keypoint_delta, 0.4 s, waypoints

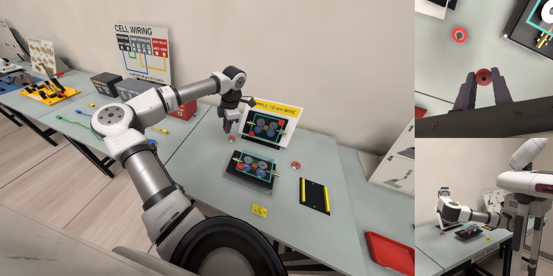R 86 418 460, 0 100 1, 21 1 -98, 24. Base. Camera 553, 0 72 69, 100 0 0

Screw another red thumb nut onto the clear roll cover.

R590500414490501465506500529 B500500500
